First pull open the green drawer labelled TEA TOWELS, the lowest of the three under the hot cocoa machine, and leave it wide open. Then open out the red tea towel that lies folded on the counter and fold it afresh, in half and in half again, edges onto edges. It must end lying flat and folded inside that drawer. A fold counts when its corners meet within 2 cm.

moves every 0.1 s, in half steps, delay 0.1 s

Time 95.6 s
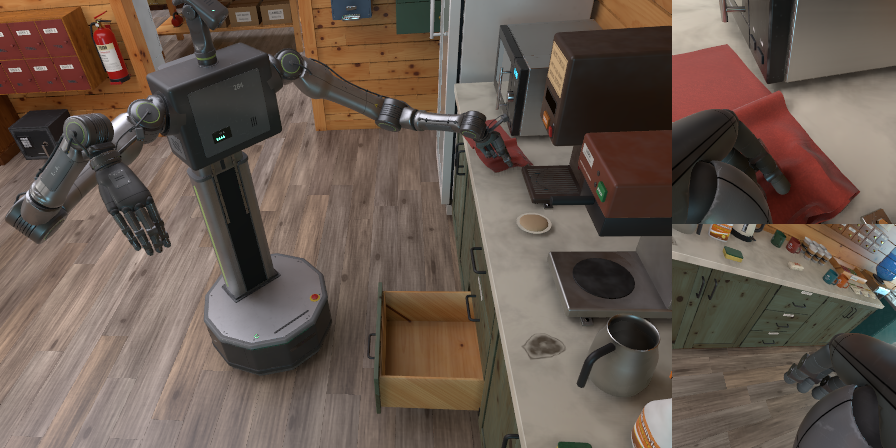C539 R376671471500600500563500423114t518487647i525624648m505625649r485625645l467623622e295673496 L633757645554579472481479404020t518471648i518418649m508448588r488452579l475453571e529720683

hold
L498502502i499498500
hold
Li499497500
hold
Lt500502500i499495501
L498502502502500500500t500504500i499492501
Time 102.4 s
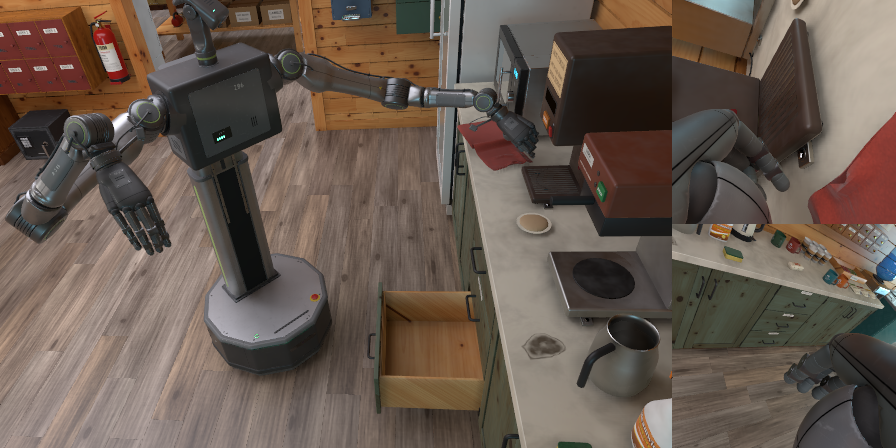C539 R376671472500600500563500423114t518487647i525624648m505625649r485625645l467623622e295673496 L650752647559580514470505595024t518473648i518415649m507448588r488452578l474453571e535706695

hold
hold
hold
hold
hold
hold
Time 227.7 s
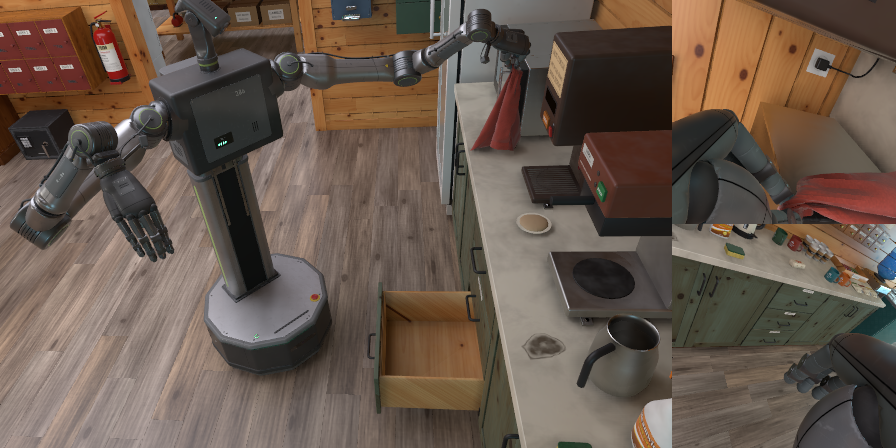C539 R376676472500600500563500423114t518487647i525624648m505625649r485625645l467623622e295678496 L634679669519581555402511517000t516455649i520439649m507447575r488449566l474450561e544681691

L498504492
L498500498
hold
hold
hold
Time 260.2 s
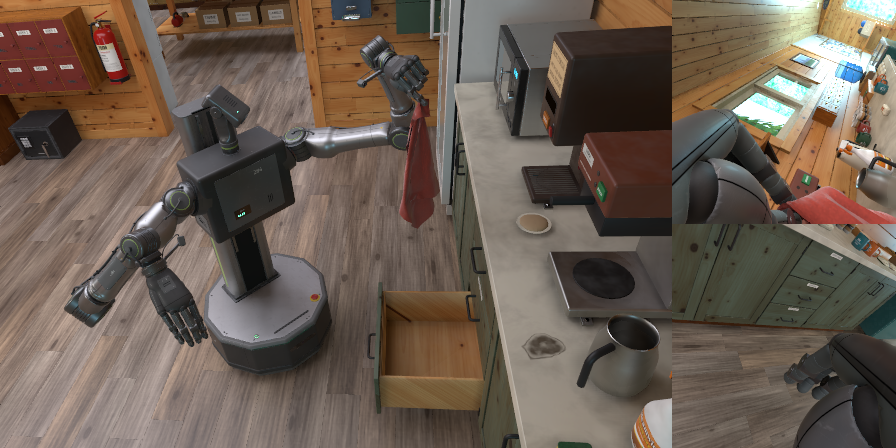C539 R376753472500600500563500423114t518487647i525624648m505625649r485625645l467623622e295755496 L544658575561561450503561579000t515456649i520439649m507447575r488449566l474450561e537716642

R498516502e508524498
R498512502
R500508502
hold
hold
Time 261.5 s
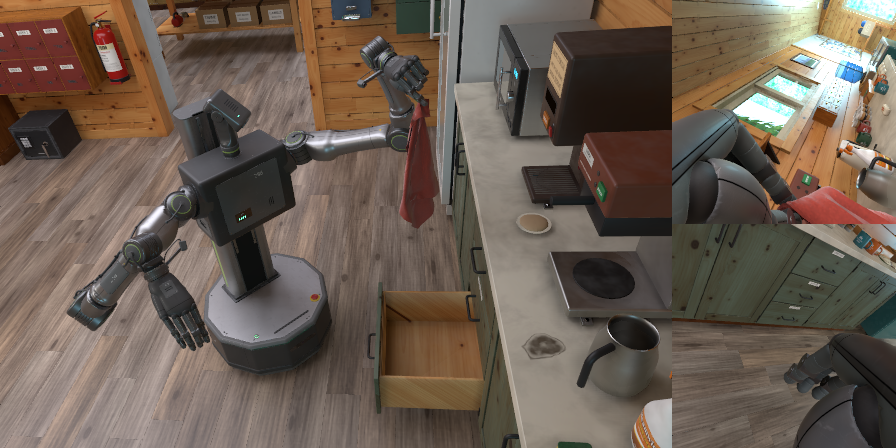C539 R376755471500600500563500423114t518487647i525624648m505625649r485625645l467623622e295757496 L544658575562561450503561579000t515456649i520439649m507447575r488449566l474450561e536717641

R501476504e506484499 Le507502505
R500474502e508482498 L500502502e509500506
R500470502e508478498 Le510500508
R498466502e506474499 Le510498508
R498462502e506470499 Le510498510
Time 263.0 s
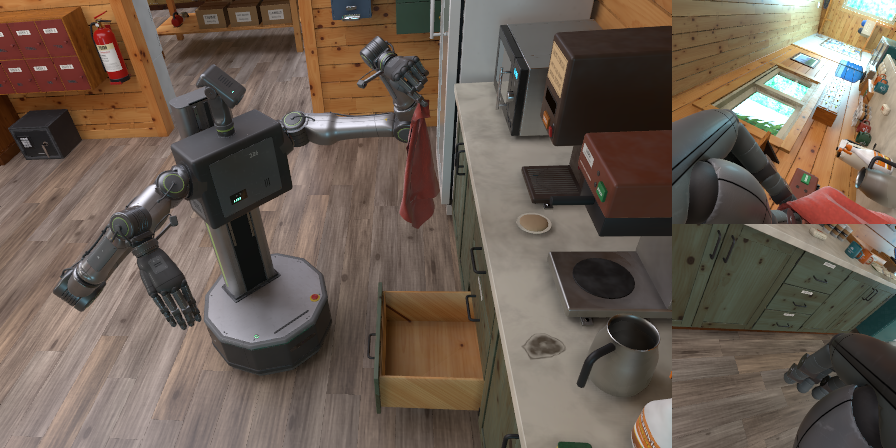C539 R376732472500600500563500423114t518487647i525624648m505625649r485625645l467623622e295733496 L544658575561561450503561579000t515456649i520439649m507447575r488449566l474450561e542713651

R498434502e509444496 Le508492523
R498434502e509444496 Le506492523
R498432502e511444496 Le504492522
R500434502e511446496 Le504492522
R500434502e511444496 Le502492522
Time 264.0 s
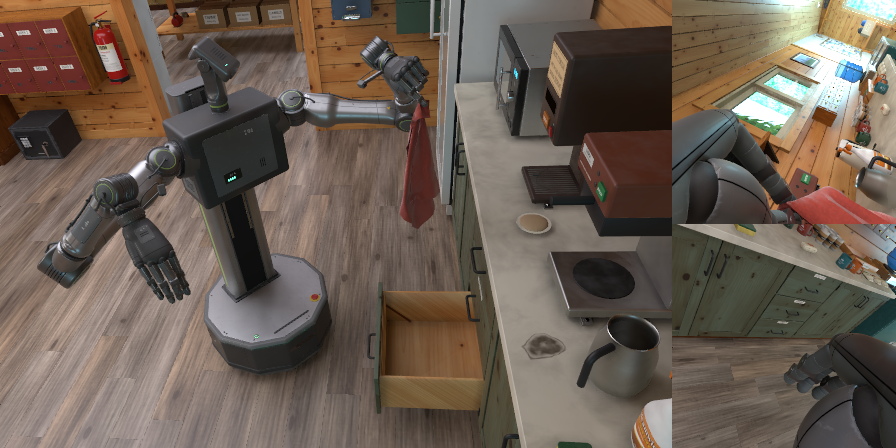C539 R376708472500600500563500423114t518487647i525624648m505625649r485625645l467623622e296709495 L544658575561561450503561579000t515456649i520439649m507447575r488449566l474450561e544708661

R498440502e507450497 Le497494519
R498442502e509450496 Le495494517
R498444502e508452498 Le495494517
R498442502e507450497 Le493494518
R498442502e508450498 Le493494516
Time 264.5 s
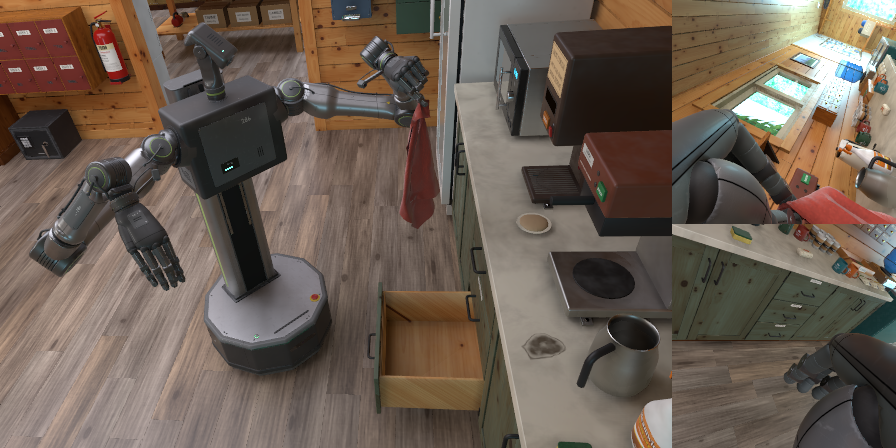C539 R376697471500600500563500423114t518487647i525624648m505625649r485625645l467623622e295698495 L544658575561561450503561579000t515456649i520439649m507447575r488449566l474450561e543706665

R498442502e507450497 Le491496516
R498444502e508452498 Le490496514
R498446502e508454498 Le489496514
R498448502e506454499 L498498502e489496514
R499450504e504454499 Le486496513
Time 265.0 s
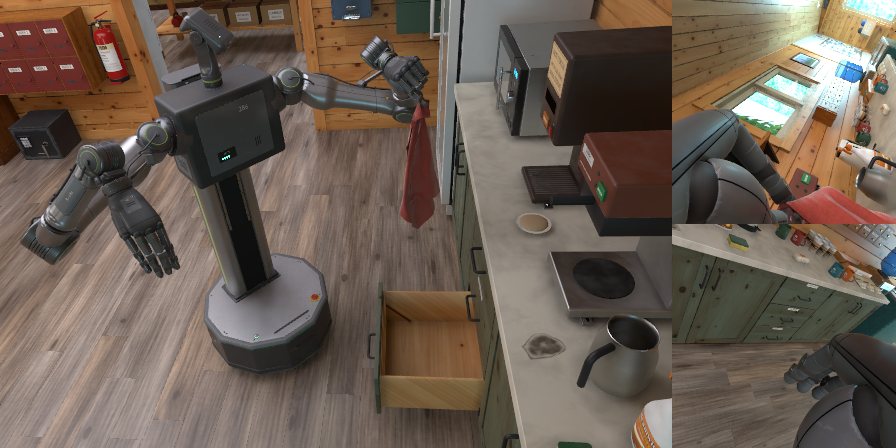C539 R376686471500600500563500423114t518487647i525624648m505625649r485625645l467623622e295688496 L544658575561561450503561579000t515456649i520439649m507447575r488449566l474450561e542704669

R499454504e504458499 L499496504e486496513
R499458504e506464499 Le488498510
R498462502e508470498 Le487500509
R500464502e509474496 Le489500504
R500468502e509476496 Le488502502
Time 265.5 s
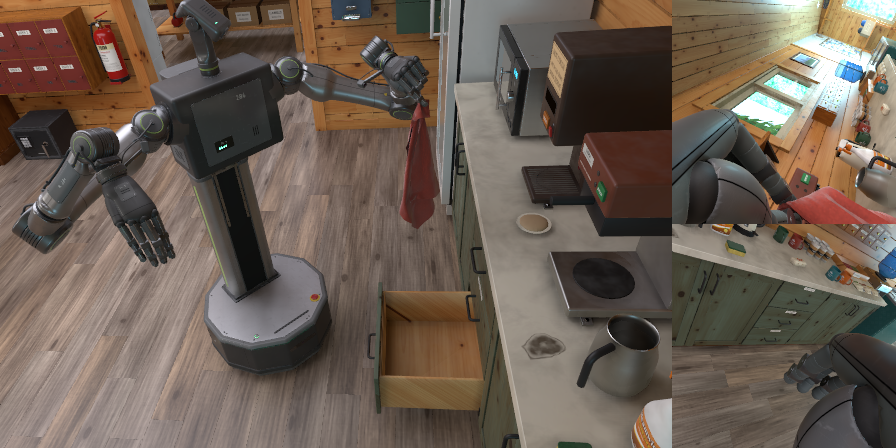C539 R375678472500600500563500423114t518487647i525624648m505625649r485625645l467623622e295680496 L544658575561561450503561579000t515456649i520439649m507447575r488449566l474450561e540703672

R500472502e509482496 L498496502
R498476502e509484496
R498480502e508490498
R498482502e507492497
hold
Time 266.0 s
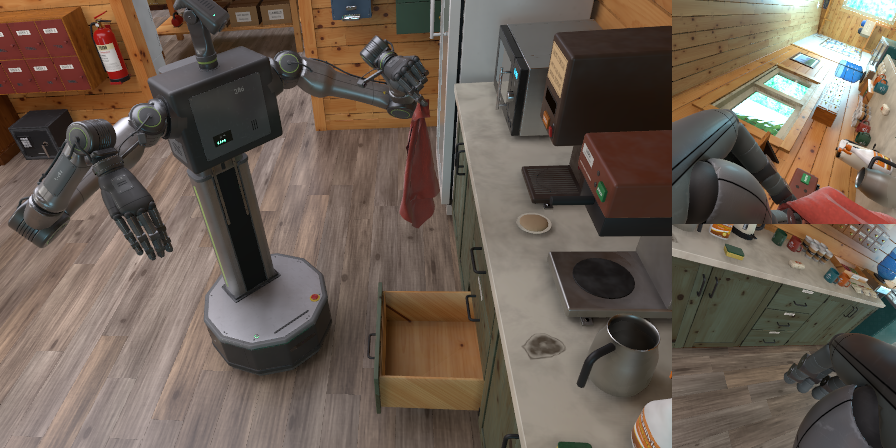C539 R376674471500600500563500423114t518487647i525624648m505625649r485625645l467623622e295675496 L544658575561561450503561579000t515456649i520439649m507447575r488449566l474450561e538703673

R499490504
hold
hold
hold
hold
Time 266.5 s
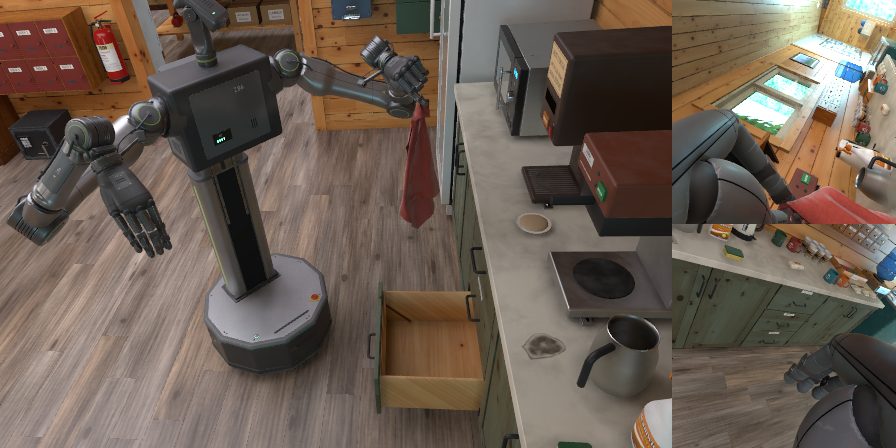C539 R376673472500600500563500423114t518487647i525624648m505625649r485625645l467623622e295675496 L544658575561561450503561579000t515456649i520439649m507447575r488449566l474450561e538703673

R498498502 L503494504
L507490505502498500500
L512486508502496502500
L518480511504494501500
L525476514505492503500
L529470515507490503500
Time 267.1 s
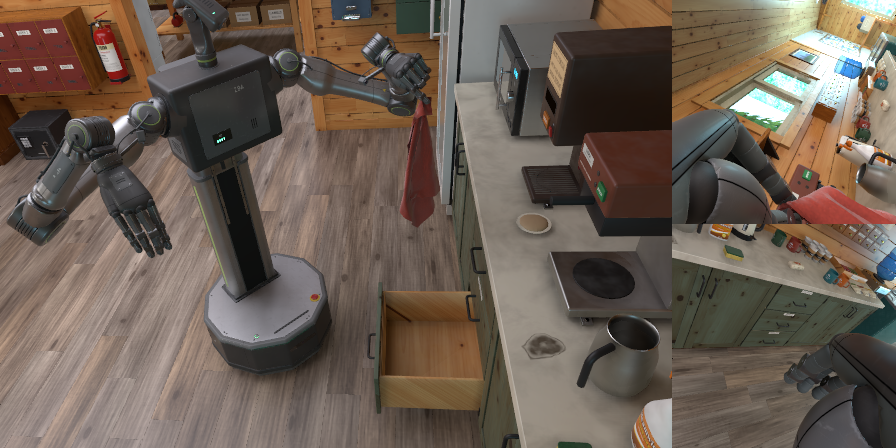C539 R376673471500600500563500423114t518487647i525624648m505625649r485625645l467623622e295675496 L546656576562563453500560580000t515456649i520439649m507447575r488449566l474450561e539699673

L536466516507488503500
L542460518509486504500
L549456521509484504500
L556452524509482506500
L564452526511480506500
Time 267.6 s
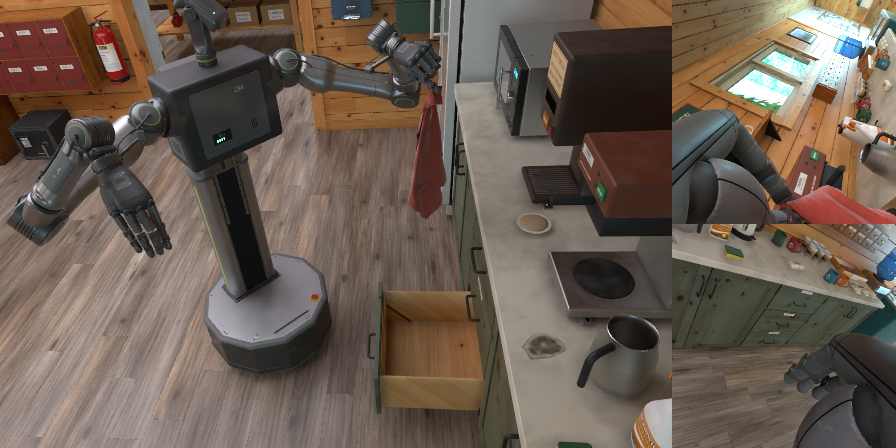C539 R376673471500600500563500423114t518487647i525624648m505625649r485625645l467623622e295675496 L554650579564567461493556583000t515456649i520439649m507447575r488449566l474450561e542692672

L573454529511480506500
L579460532511478506500
L584468535509478506500
L586476536509478504500
L589486538507478505500
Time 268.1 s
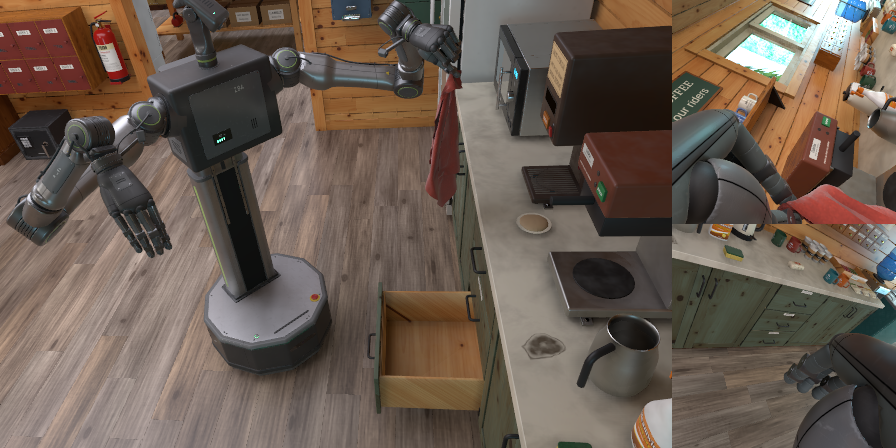C539 R376673471500600500563500423114t518487647i525624648m505625649r485625645l467623622e295675496 L570642586565572476477548585000t515456649i520439649m507447575r488449566l474450561e544681671

L591492538507480503500
L591496540507480503500
L593496539507480503500
L591496538507478505500
L586496536505480505500
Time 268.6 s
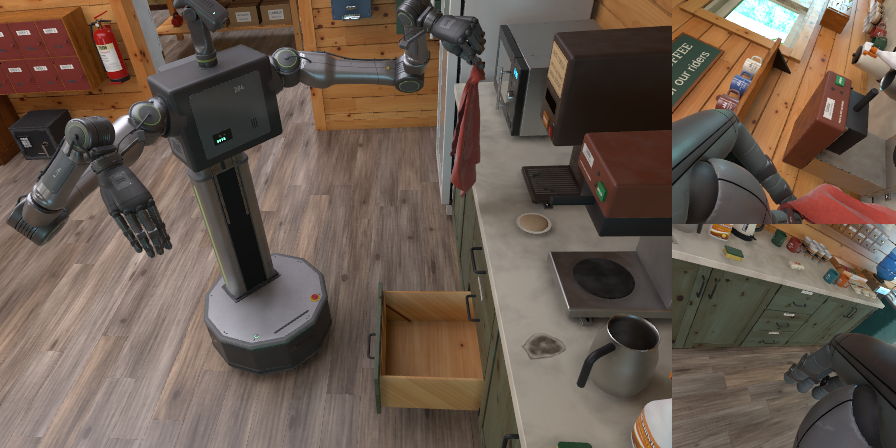C539 R376673472500600500563500423114t518487647i525624648m505625649r485625645l467623622e295675496 L588641593565575488464543583000t515456649i520439649m507447575r488449566l474450561e545677673

L582496533505480503500
L575498532505482503500
L569498530505484503500
L560498527504486501500
L554496524504488501500
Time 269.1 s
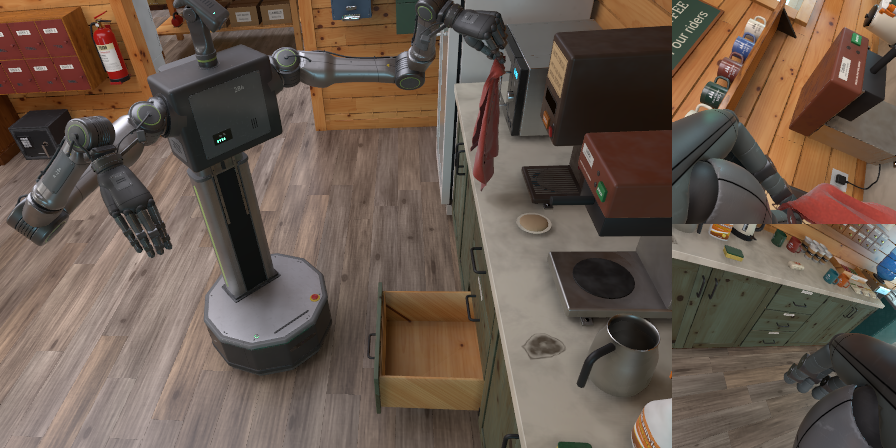C539 R376673472500600500563500423114t518487647i525624648m505625649r485625645l467623622e295675496 L603642599563578498454539580000t515455649i520439649m507447575r488449566l474450561e545674672

L545496520504490501500
L538496517502492502500
L529498515502492500500
L523498512
L516498509502496500500
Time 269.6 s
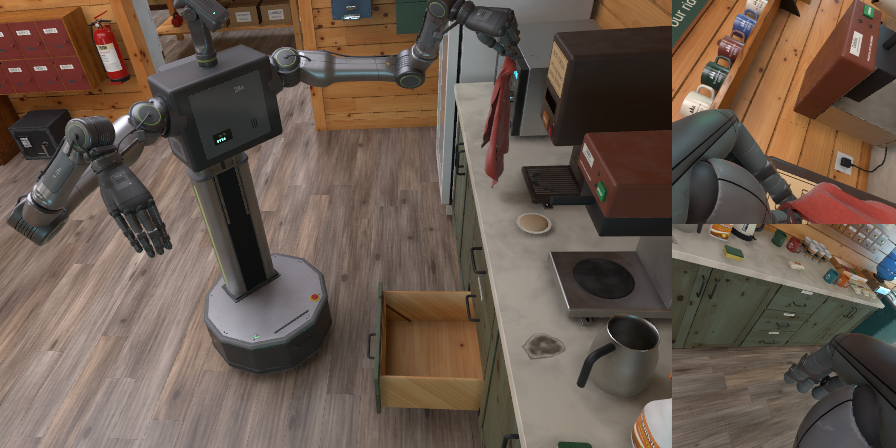C539 R376673472500600500563500423114t518487647i525624648m505625649r485625645l467623622e295675496 L611641603562578504449537577000t515455649i520439649m507447575r488449566l474450561e545673671

L509498506
L505498503500498500500
hold
hold
hold
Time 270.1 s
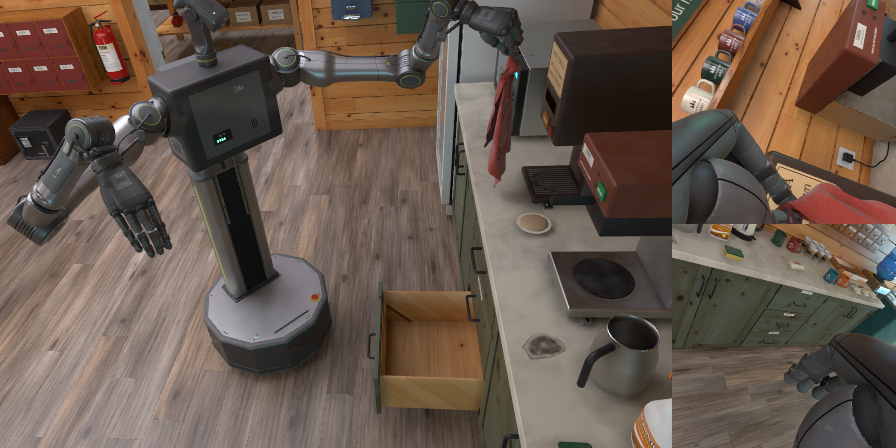C539 R376673472500600500563500423114t518487647i525624648m505625649r485625645l467623622e295675496 L612641603562578505448537577000t515455649i520439649m507447575r488449566l474450561e545672671

hold
hold
L496496503
hold
hold
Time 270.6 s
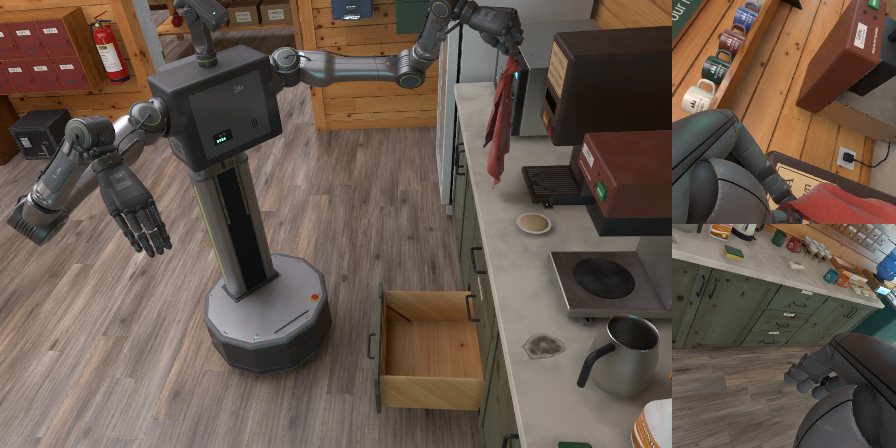C539 R376673472500600500563500423114t518487647i525624648m505625649r485625645l467623622e295675496 L612641603562578505448537577000t515455649i520439649m507447575r488449566l474450561e545672671

hold
hold
hold
hold
hold
hold
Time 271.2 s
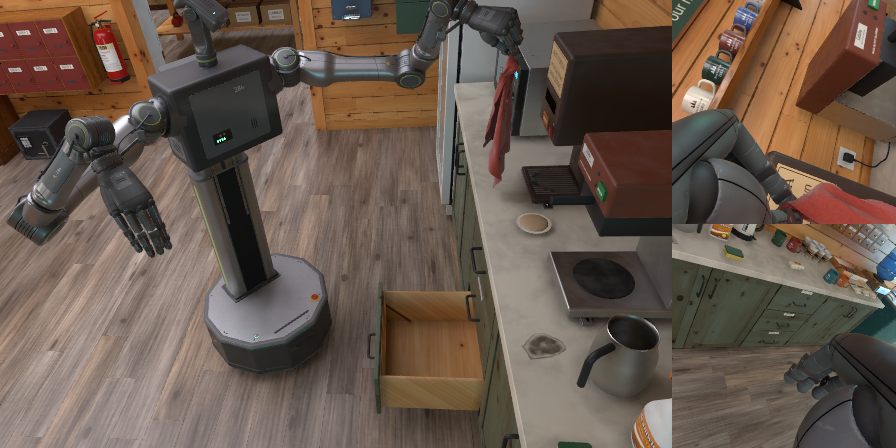C539 R376673472500600500563500423114t518487647i525624648m505625649r485625645l467623622e295675496 L612641603562578505448537577000t515455649i520439649m507447575r488449566l474450561e545672671

hold
hold
hold
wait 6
L500506502
L503514504
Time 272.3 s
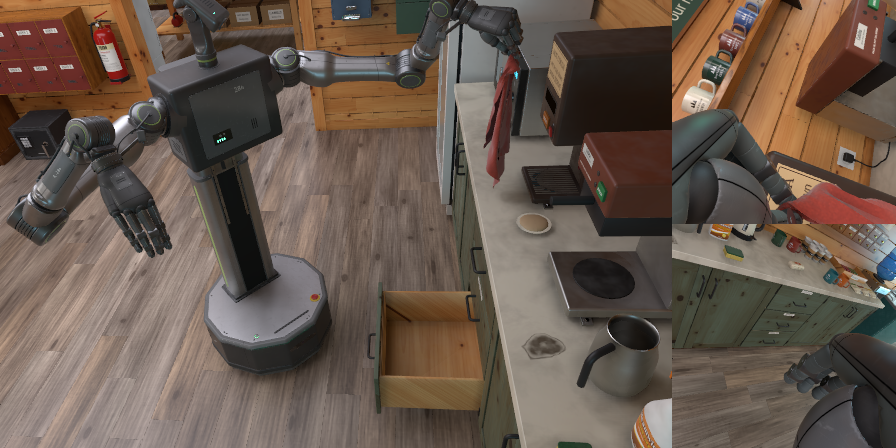C539 R376673472500600500563500423114t518487647i525624648m505625649r485625645l467623622e295675496 L612641603562578505448537577000t515455649i520439649m507447575r488449566l474450561e545672671

L507528507
L512540510
L518548521500502500500
L521548533502502502500
L519542547502504502500
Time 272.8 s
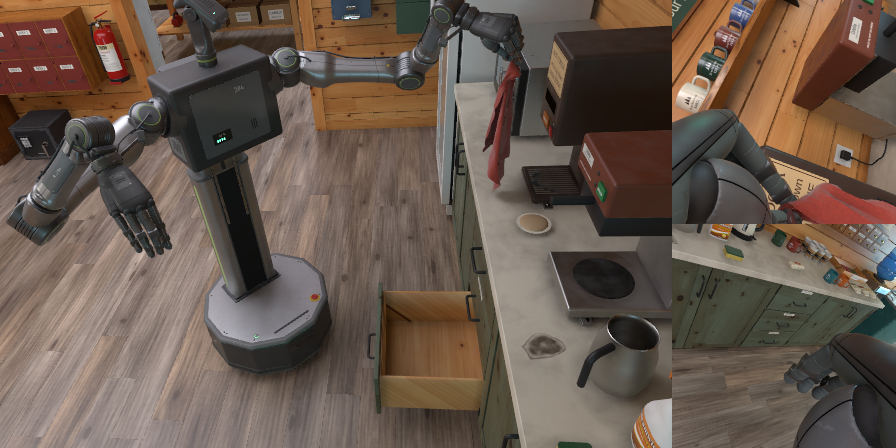C539 R376673471500600500563500423114t518487647i525624648m505625649r485625645l467623622e295675496 L614648604562578505448537577000t515455649i520439649m507447575r488449566l474450561e545676676

L517536558504506501500
L516530564504506501500
L517528568504506501500
L517526568505506503500
L517528568505506503500
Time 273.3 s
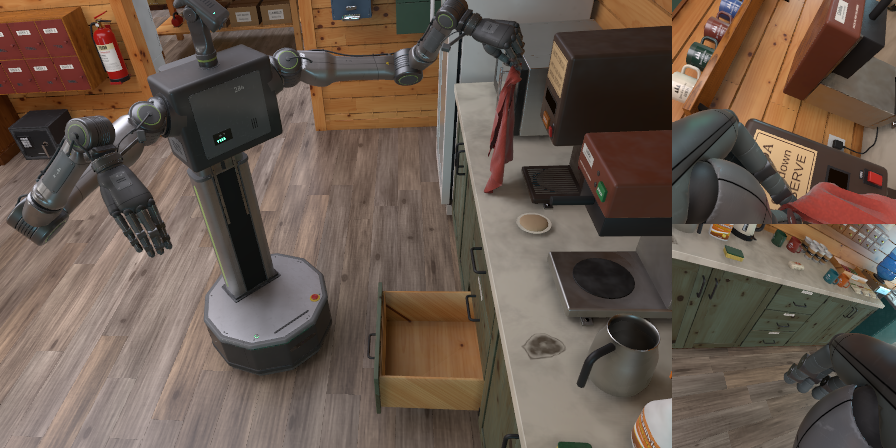C539 R376673472500600500563500423114t518487647i525624648m505625649r485625645l467623622e295675496 L618655615561579505450534580000t515455649i520439649m507447575r488449566l474450561e544676691

L517528568505508503500
L515532566504508501500
L514536562506508501500
L511542559506510501500
L510550551506512501500
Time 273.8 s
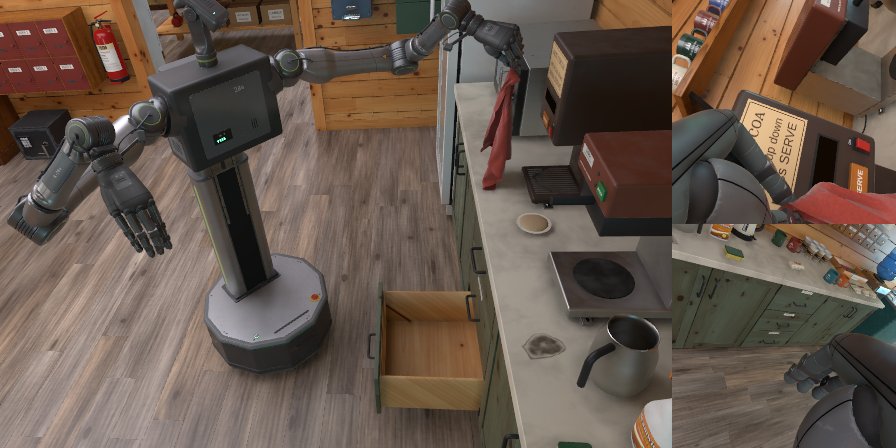C539 R376673472500600500563500423114t518487647i525624648m505625649r485625645l467623622e295675496 L621662627561579505454530583000t515455649i520439649m507447575r488449566l474450561e541674707

L507556546506512501500
L503562538506514501500
L500564533506514501500
L499566529506516499500
L499568525506516499500
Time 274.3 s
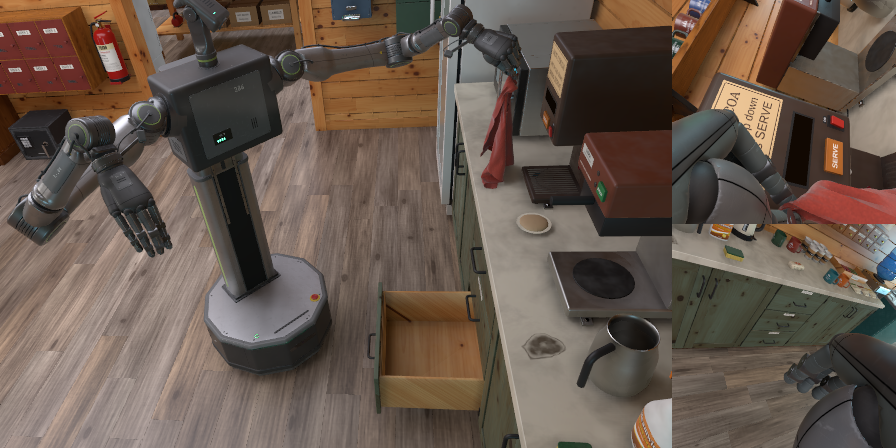C539 R376673472500600500563500423114t518487647i525624648m505625649r485625645l467623622e295675496 L623673635561579503461526588000t515455649i520439649m507447575r488449566l474450561e537674719

L499568525506516499500
L498568523506516501500
L498564523504514501500
L497558519504514501500
L497546517504510499500
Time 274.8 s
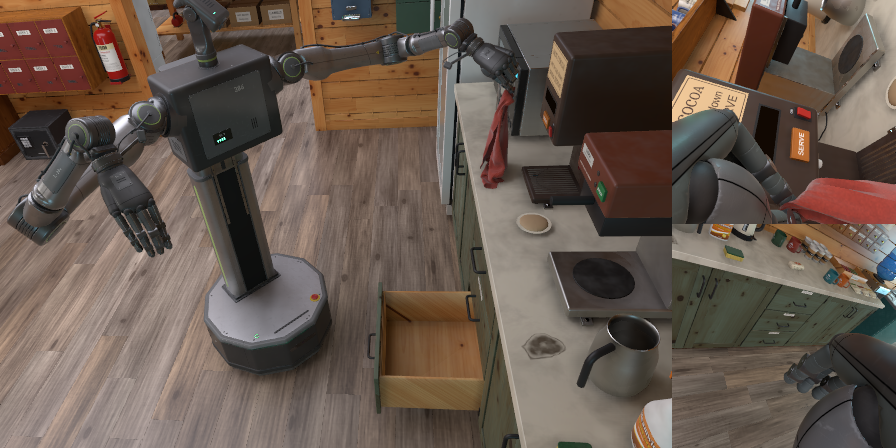C539 R376673472500600500563500423114t518487647i525624648m505625649r485625645l467623622e295675496 L623685639561579500470523593000t515455649i520439649m507447575r488449566l474450561e534675725

L496534513502508500500
L496520509
hold
L496502503
hold
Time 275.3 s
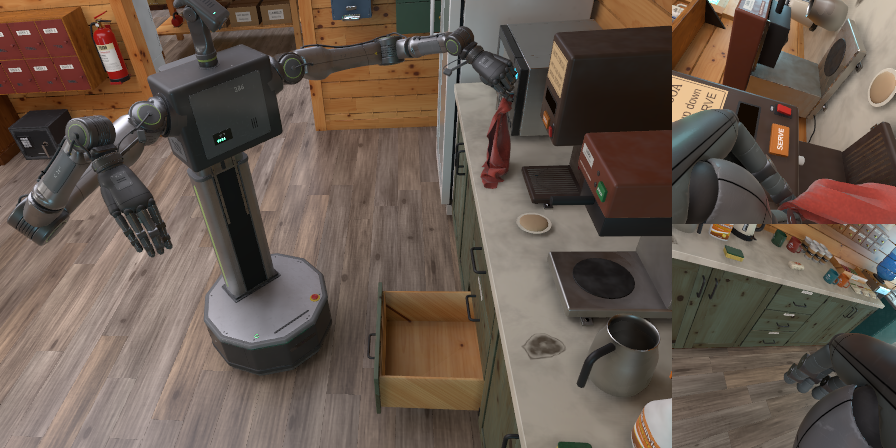C539 R376673472500600500563500423114t518487647i525624648m505625649r485625645l467623622e295675496 L623693641561579498475522594000t515455649i520439649m507447575r488449566l474450561e532676728

hold
hold
hold
hold
hold
hold
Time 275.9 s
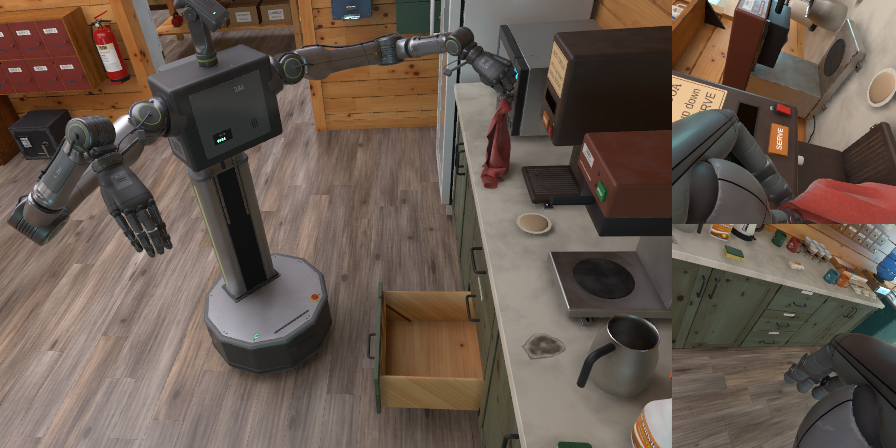C539 R376673472500600500563500423114t518487647i525624648m505625649r485625645l467623622e295675496 L623693641561579498475522594000t515455649i520439649m507447575r488449566l474450561e532676728

hold
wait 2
L503506507502496498500
L509514513502490498500
L518528521502482498500
L526538528502474498500
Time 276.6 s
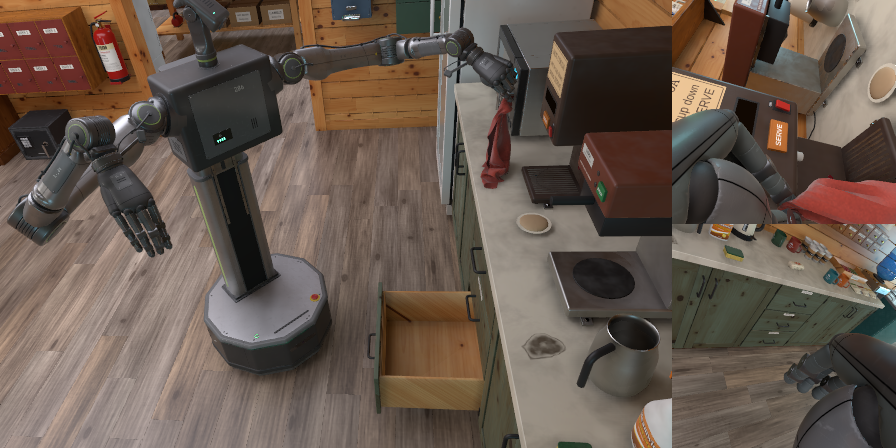C539 R376673472500600500563500423114t518487647i525624648m505625649r485625645l467623622e295675496 L624694642561579500473521594000t515455649i520439649m507447575r488449566l474450561e532677728

L531548533502470498500
L533552536504466497500
L535554536503464495500
L536556538503464495500
L534556540503464495500
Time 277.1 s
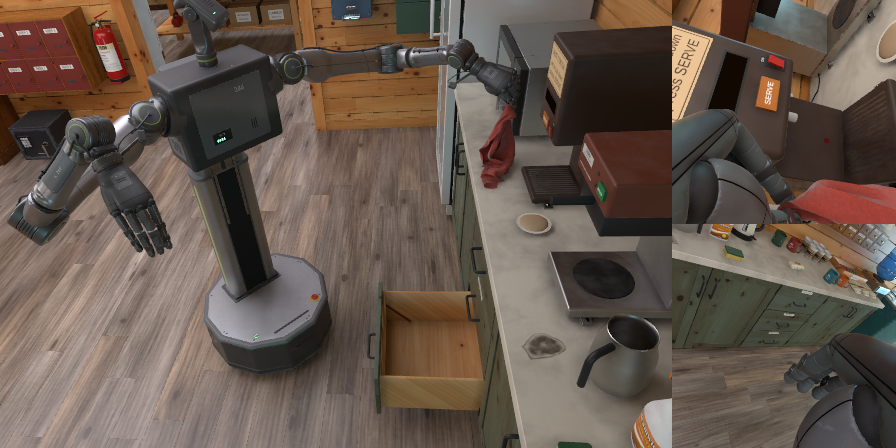C539 R376673472500600500563500423114t518487647i525624648m505625649r485625645l467623622e295675496 L632705649561578515452521585000t515455649i520439649m507447575r488449566l474450561e532686725

L531556543504466497500
L525556548504470497500
L520554553504472497500
L513552559504476497500
L505550560504480497500
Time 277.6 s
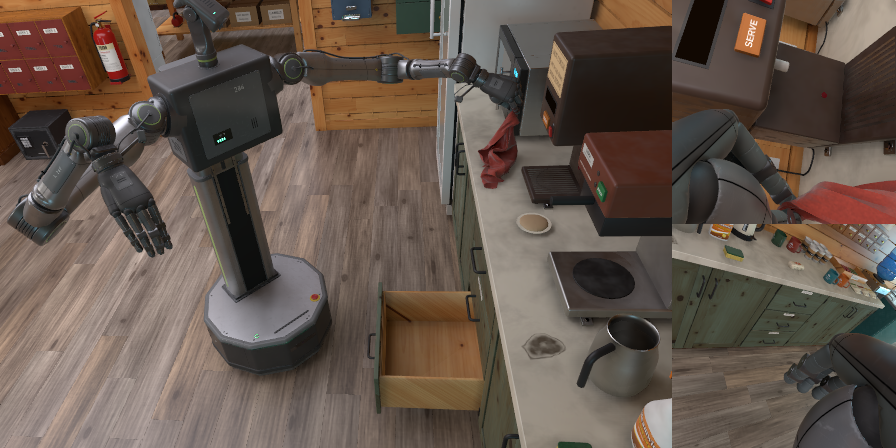C539 R376673472500600500563500423114t518487647i525624648m505625649r485625645l467623622e295675496 L637716659558577529436520575000t515455649i520439649m507447575r488449566l474450561e531694723

L498548564504486499500
L492546567504490499500
L489544569504492499500
L487544568504492501500
L487542570504492501500
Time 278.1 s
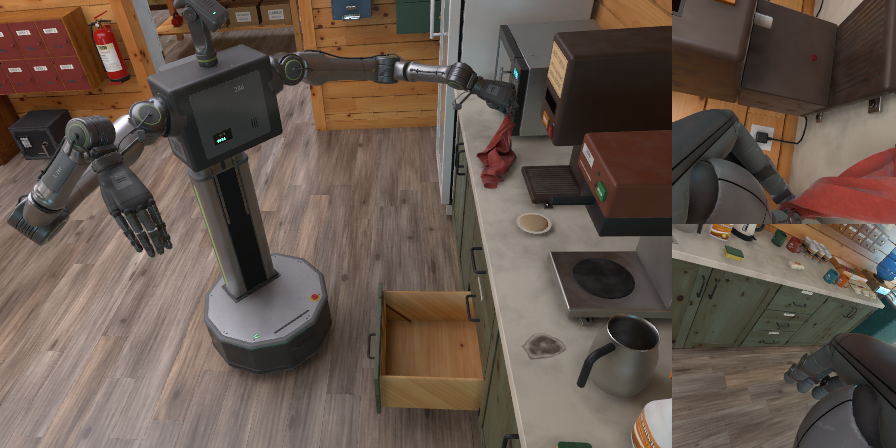C539 R376673472500600500563500423114t518487647i525624648m505625649r485625645l467623622e295675496 L636725671556576534431519570000t515455648i520439649m507447575r488449566l474450561e528695729

L487542568504494501500
L485542570
L485542570504498501500
L483540572
L483538572502502502500
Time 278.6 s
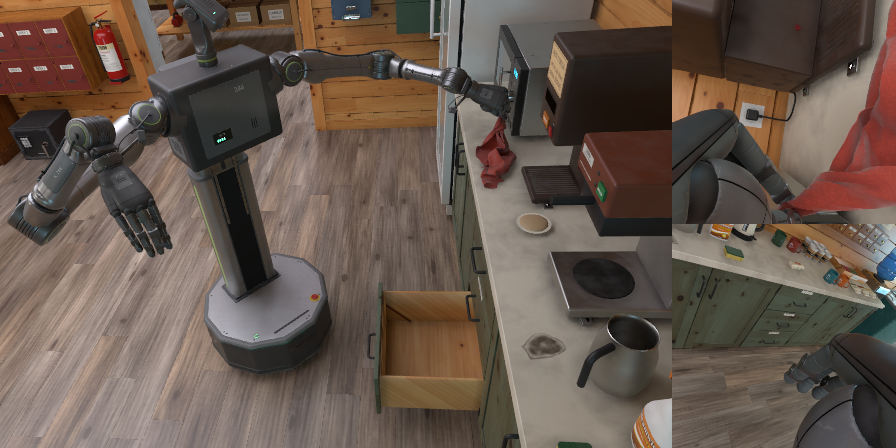C539 R376673472500600500563500423114t518487647i525624648m505625649r485625645l467623622e295675496 L634734685554575538429516568000t515455648i520439649m507447575r488449566l474450561e522693739

L483538572502506502500
L483538572502508502500
L483538572502508502500
L481538573500508502500
L483534570500508502500
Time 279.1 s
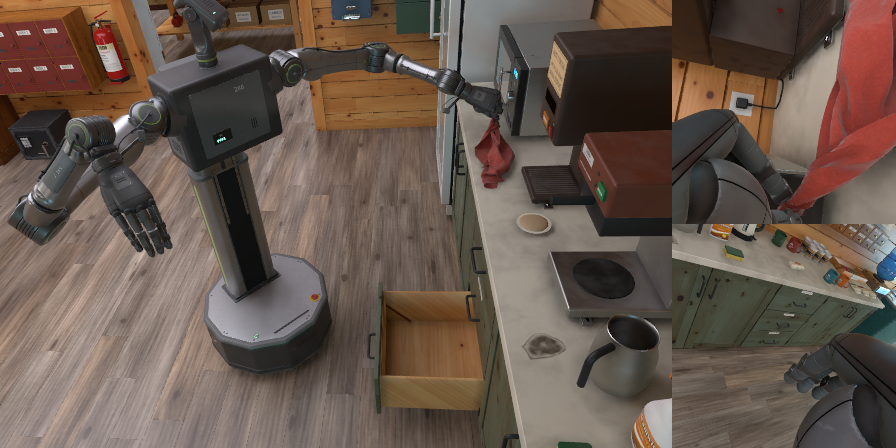C539 R376673472500600500563500423114t518487647i525624648m505625649r485625645l467623622e295675496 L631742699555575537432514572000t515455648i520439649m507447575r488449566l474450561e517687748

L484530564500508502500
L486524554500508502500
L488518541
L491510526
hold
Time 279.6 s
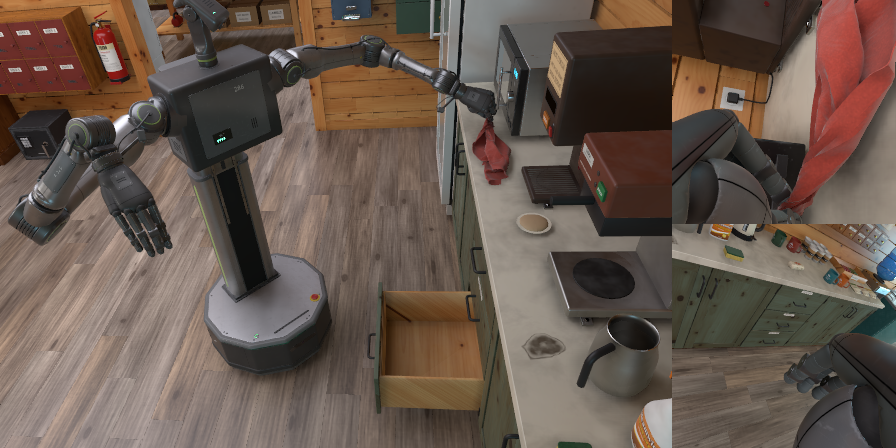C539 R376673472500600500563500423114t518487647i525624648m505625649r485625645l467623622e295675496 L629747709555576535435514575000t515455648i520439649m507447575r488449566l474450561e514684753

hold
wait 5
L496496499
hold
hold
hold
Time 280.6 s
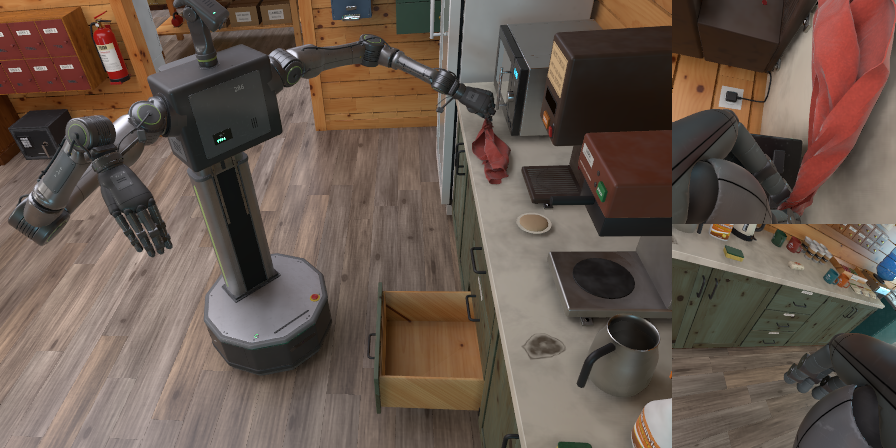C539 R376673472500600500563500423114t518487647i525624648m505625649r485625645l467623622e295675496 L629748709555576535435513575000t515455648i520439649m507447575r488449566l474450561e514684753

L501508516511504496500
L506520533521506492500
L511530547528508488500
L514534550528508488500
L513532548523506492500
